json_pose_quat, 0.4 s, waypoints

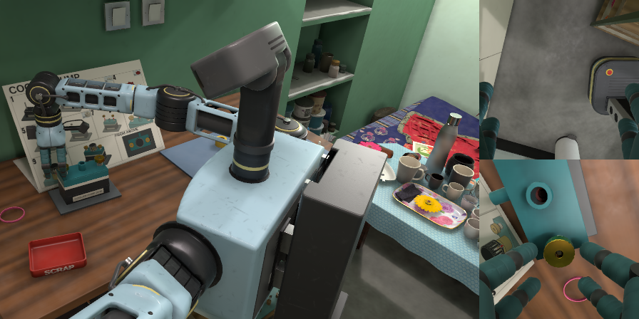R 622 -99 115, 0 0 -100, -71 71 0, 36, tips 18 -26 131, 19 26 131, -19 26 131, -19 -26 131. L 337 472 221, 0 0 -100, 0 -100 0, 112, tips 19 66 131, 19 -66 131, -19 -66 131, -19 66 131. Base. Camera -160 576 811, 32 -78 -55, -89 -44 11
{"right": {"position": [0.622, -0.099, 0.115], "rotation": [0.002, 0.381, -0.924, 0.000], "gripper": 0.036, "thumb": [0.018, -0.026, 0.131], "index": [0.019, 0.026, 0.131], "middle": [-0.019, 0.026, 0.131], "ring": [-0.019, -0.026, 0.131]}, "left": {"position": [0.337, 0.472, 0.221], "rotation": [0.001, 1.000, 0.000, -0.001], "gripper": 0.112, "thumb": [0.019, 0.066, 0.131], "index": [0.019, -0.066, 0.131], "middle": [-0.019, -0.066, 0.131], "ring": [-0.019, 0.066, 0.131]}, "base": [0.000, 0.000, 0.000]}

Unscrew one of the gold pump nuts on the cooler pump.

{"right": {"position": [0.627, -0.113, 0.115], "rotation": [-0.001, -0.049, -0.999, 0.001], "thumb": [0.018, -0.026, 0.130], "middle": [-0.019, 0.025, 0.131], "ring": [-0.019, -0.025, 0.131]}}
